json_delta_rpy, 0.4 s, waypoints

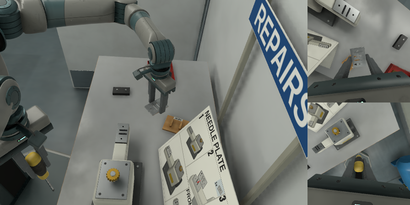R 397 -138 292, 0 0 -100, -42 -91 0, 29. L 595 285 128, 0 0 -100, -80 60 0, 56. Base. Camera 724 -343 870, -15 64 -75, 96 27 4

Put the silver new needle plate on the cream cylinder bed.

{"right": {"position": {"x": -0.3, "y": 0.2, "z": 0.1}, "grip": 0.00}, "left": {"position": {"x": -21.4, "y": -16.4, "z": 15.0}, "rotation": {"roll": -0.2, "pitch": -0.1, "yaw": 15.0}, "grip": 0.35}, "base": {"forward": 0.3, "left": -0.1, "turn_left": 0.0}}
